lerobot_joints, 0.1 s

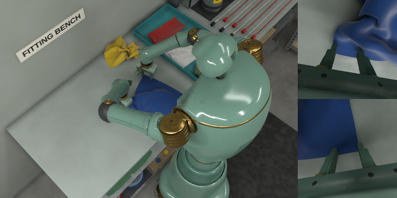R joints 73 9 -110 51 103 -68 -42, 554 -100 782, 0 0 -100, 95 31 0, 45. L joints 77 19 -116 72 97 -63 -11, 509 139 783, 0 1 -100, -100 -3 0, 45. Torso joints 399. Base. Camera -160 648 2330, 34 -36 -87, -72 -69 1
{"right_j1.pos": 72.6, "right_j2.pos": 8.5, "right_j3.pos": -109.6, "right_j4.pos": 50.8, "right_j5.pos": 103.5, "right_j6.pos": -68.1, "right_j7.pos": -41.6, "right_grip.pos": 41, "left_j1.pos": 76.6, "left_j2.pos": 19.3, "left_j3.pos": -116.5, "left_j4.pos": 71.5, "left_j5.pos": 97.3, "left_j6.pos": -63.3, "left_j7.pos": -11.1, "left_grip.pos": 41, "t1.pos": 399.0, "forward.pos": 0.0, "left.pos": 0.0, "turn_left.pos": 0.0}

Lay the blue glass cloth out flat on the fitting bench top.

{"right_j1.pos": 71.8, "right_j2.pos": 7.7, "right_j3.pos": -109.4, "right_j4.pos": 49.0, "right_j5.pos": 103.5, "right_j6.pos": -67.9, "right_j7.pos": -42.2, "right_grip.pos": 41, "left_j1.pos": 75.8, "left_j2.pos": 19.1, "left_j3.pos": -116.1, "left_j4.pos": 70.1, "left_j5.pos": 97.1, "left_j6.pos": -62.6, "left_j7.pos": -12.5, "left_grip.pos": 41, "t1.pos": 399.0, "forward.pos": 0.0, "left.pos": 0.0, "turn_left.pos": 0.0}
